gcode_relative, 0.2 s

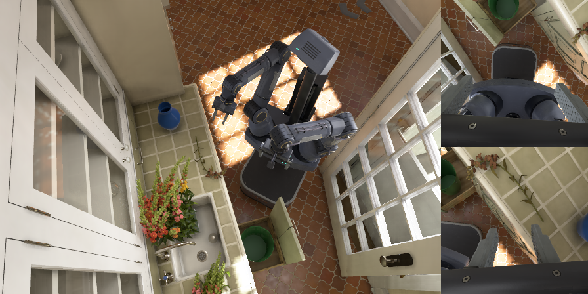R 258 -322 1209, 42 -13 -90, 20 -95 23, 44. L 376 26 1323, 0 0 -100, 0 -100 0, 110. Camera 869 100 2443, -35 -25 -90, -50 87 -4

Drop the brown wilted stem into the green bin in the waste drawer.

T1 G91 G1 X-1.4 Y-28.1 Z-33.0 A3.3 B-1.4 C5.6 S43.8
T2 G91 G1 X-0.4 Y0.0 Z0.1
